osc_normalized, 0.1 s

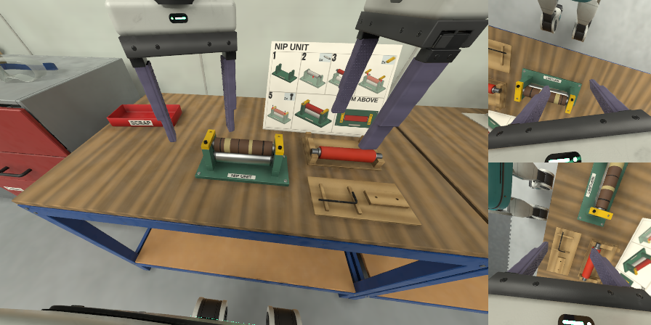R 416 -156 223, 0 -1 -100, 99 11 0, 100. L 394 109 208, 0 0 -100, -40 92 0, 94. Base. Head 6 46. Camera 150 8 376, 69 7 -72, 10 -100 0

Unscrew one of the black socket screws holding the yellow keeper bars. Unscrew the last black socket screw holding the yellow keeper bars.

[0.015, 0.023, -0.012, 0.000, -0.005, -0.333, -0.53, 0.044, 0.045, -0.009, 0.000, 0.004, 0.150, -0.39, 0.000, 0.000, 0.000, 0.000, 0.000]
